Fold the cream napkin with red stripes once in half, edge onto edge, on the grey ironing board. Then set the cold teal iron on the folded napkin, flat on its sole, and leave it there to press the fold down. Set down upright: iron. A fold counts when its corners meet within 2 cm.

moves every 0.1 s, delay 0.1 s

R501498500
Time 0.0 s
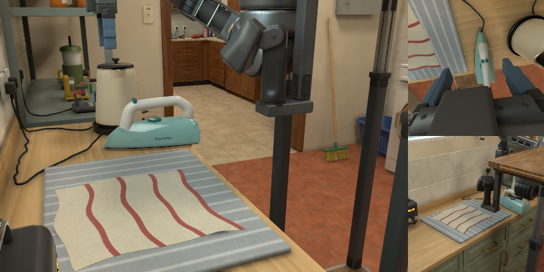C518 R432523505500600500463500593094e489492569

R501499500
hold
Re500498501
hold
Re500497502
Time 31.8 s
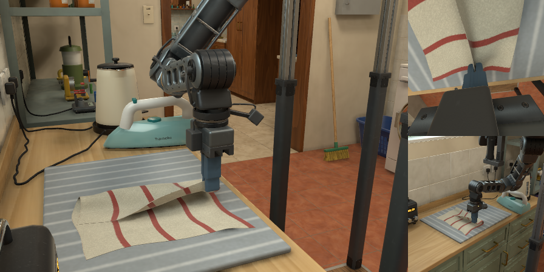C518 R500585421500600500459500591002e474537506

hold
hold
hold
R504493496500502500500e494497492
R509487491500505500500e488495482
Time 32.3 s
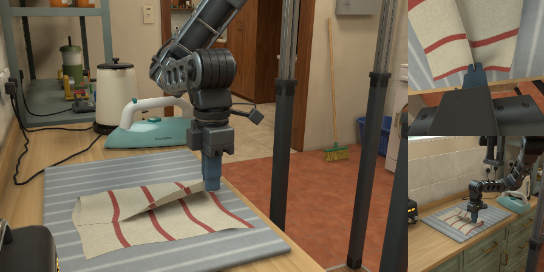C518 R500585421500600500459500591002e474537507

R514485485500506500500e488496474
R516488481500506500500e490496469
R518494478e487492465
R518500478e483488464
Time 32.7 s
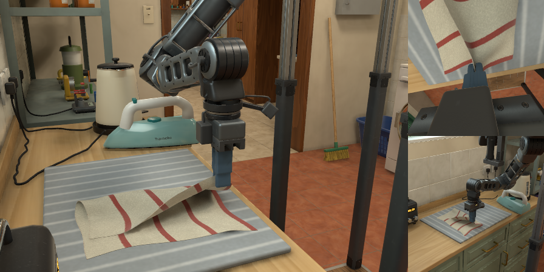C518 R506580414500600500467500594002e469535496

R515503481e485488469
R511503486e493494478
R506501493
hold
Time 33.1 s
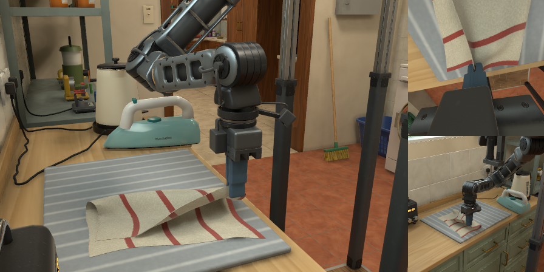C518 R511581406500600500467500594002e464531483

hold
hold
R504493495500503499500e496495491
R507489490500506499500e493491482
R508492486500507500500e498496479
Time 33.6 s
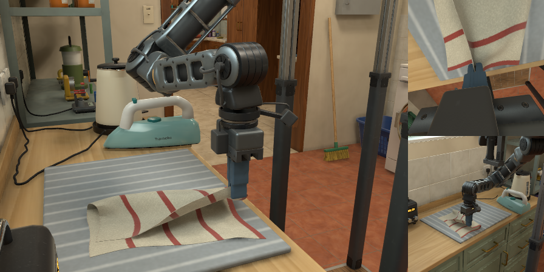C518 R512581405501600500469500595002e464531481

R509499484500507500500e506505482
R509507484499506500500
R507512487499505501500
R506513489500503500500
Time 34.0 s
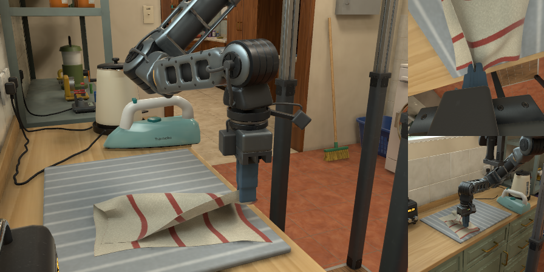C518 R516581399501600500478500598002e465532473

R504511491500502500500
R503506495
hold
hold
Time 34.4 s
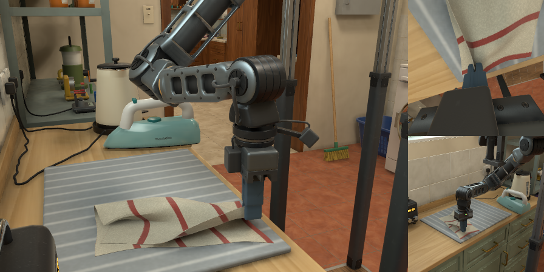C518 R517586395501600500482500598002e468534470

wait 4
R500498501500501500500
hold
R501499501
hold
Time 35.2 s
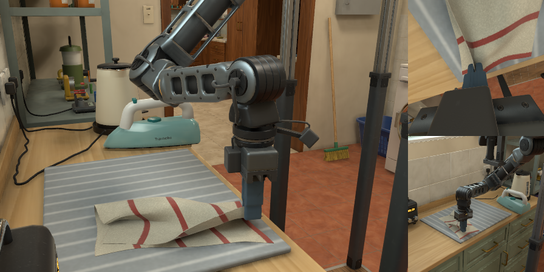C518 R517586395501600500482500598002e468534471

R502503500
R502507499500501501500
R502508498500502501500
R502506498
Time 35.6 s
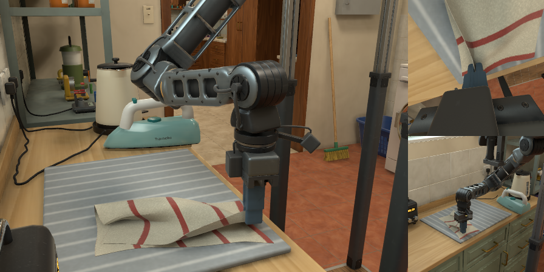C518 R518588394500600500483500599002e469535470

R502503500
hold
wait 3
R501498500500500500534
hold
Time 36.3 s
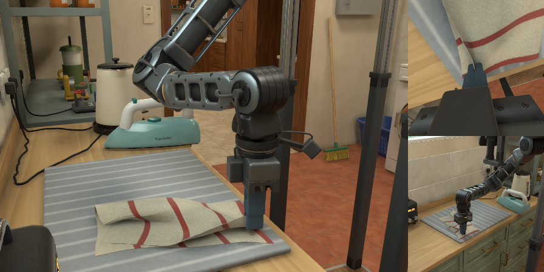C518 R518590394500600500484500599002e470536470

hold
R500499501
hold
hold
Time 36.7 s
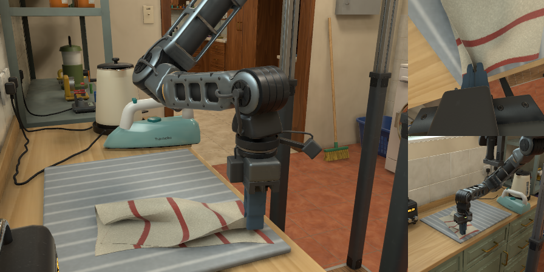C518 R518590394500600500484500599009e470536470

hold
hold
R501498501
R501491500e497496498
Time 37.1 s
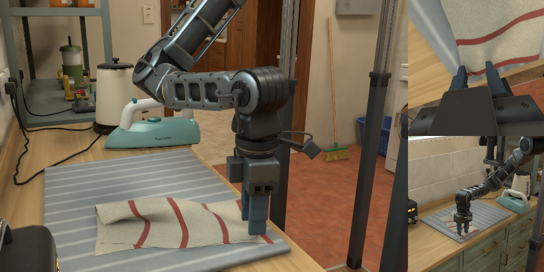C518 R518590394500600500484500599036e470536470

R500480499e495494496
R494469497499501500500e488488493
R486463497e476476490
R473466497500502500500e471468495
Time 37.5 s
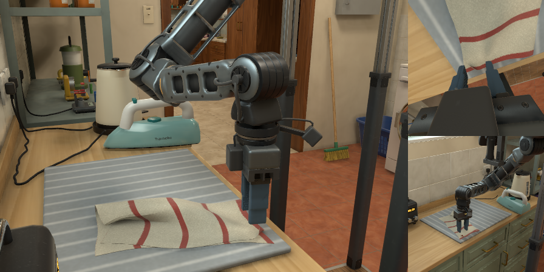C518 R517582393500600500485500599036e468533469

R462475497500505500500e470465502
R455484497500506499500e475471511
R452489497500506500500e482480515
R452492498500505500500e487486516
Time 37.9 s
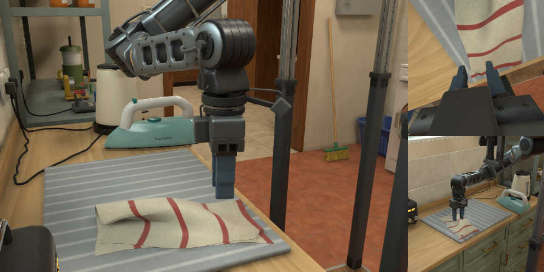C518 R502572392500600499491501600036e456519469

R452493498500505500500e489488515
R451494498500505500500e491489514
R452497498500505500500e493490512
R453503499500504500500e494492510
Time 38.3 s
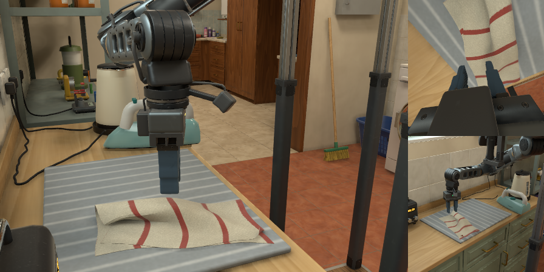C518 R481569390500600500498500600036e451514476

R456509499e496494508
R466512499e498497505
R477511500500501501500e499499503
R488507500
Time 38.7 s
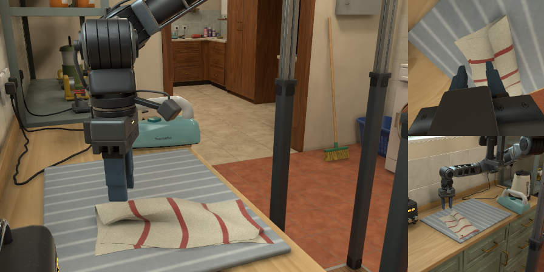C518 R462573389501600500502500600036e449511479

hold
hold
R501507500
R500518499501500500500
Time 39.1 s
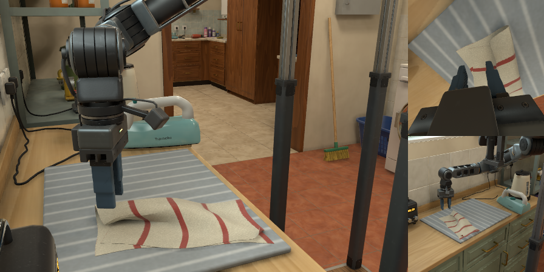C518 R459575389500600500503500600036e449511479

R500528498
R500532498501500500500e508511493
R501528499e506508494
R501519500
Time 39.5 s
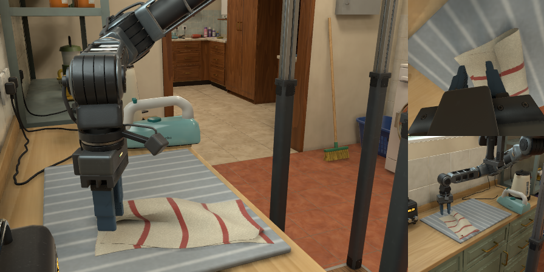C518 R458587388500600502503498600036e452516477

R501508500
hold
R501498500
hold
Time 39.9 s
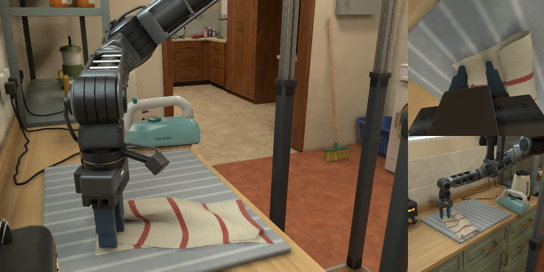C518 R459592388500600502503498600036e453517476

hold
R501499501
R500500501
R500500501
R501500500
R501500500
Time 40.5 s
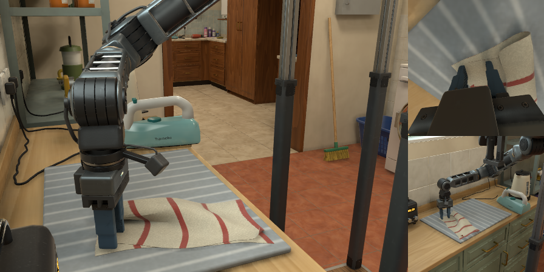C518 R458593388500600502503498600036e453518476

R501500500
hold
hold
hold
R501500501
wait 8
R501500501499500500500
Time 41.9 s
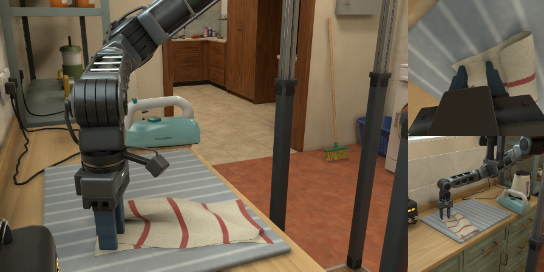C518 R459593388500600502503498600036e453518476

hold
hold
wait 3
R500500500500500500490
R500500500500500500490
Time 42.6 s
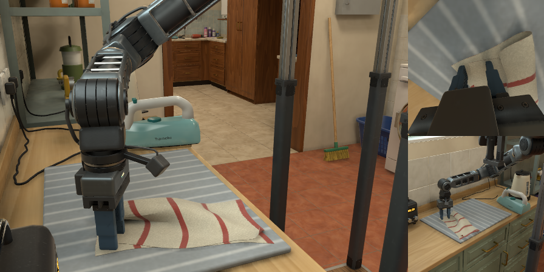C518 R459593388500600501503499600036e453518476

R501500501500500500490
R501500501500500500490
R501500500500500500490
R501500500500500500490
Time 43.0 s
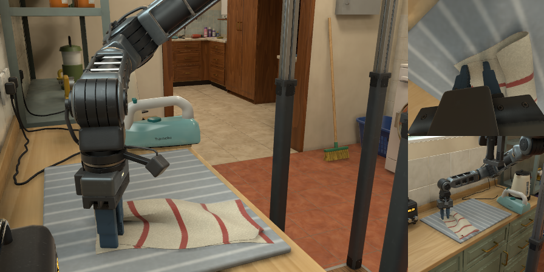C518 R458593388500600501503499600027e453518476

R501500501499500500490
R501500501499500500490
R501500501500500500490
R501500501500500500490
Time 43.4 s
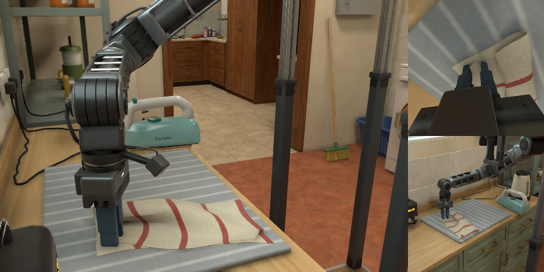C518 R459593388500600501503499600019e453518477

R501500501500500500490
R501501500500500500492
R501502501500500500492
R501502501500500500493
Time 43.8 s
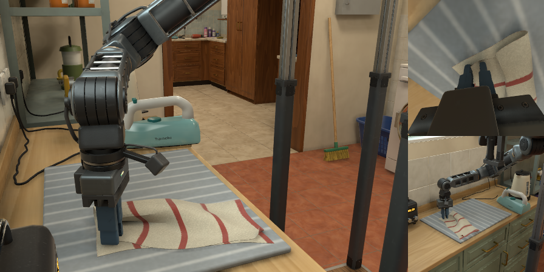C518 R458592388500600501503499600015e453518476

R501503501500500500493
R501504501500500500493
R501504501500500501493
hold
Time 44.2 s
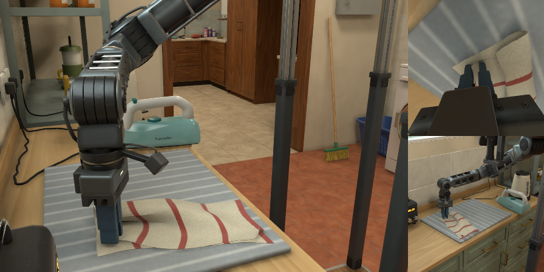C518 R458592388501600501503499600014e453518476

hold
R501504501499500500500
hold
hold
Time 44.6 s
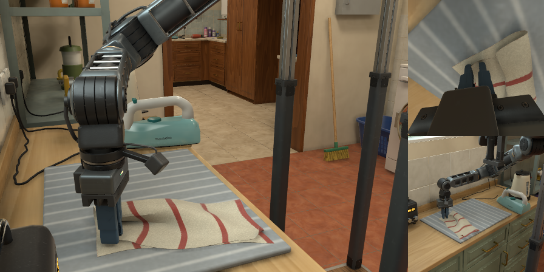C518 R458592388500600501503499600013e453518476

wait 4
R501503501
R501502501
R501501501
R501500501
R501498501
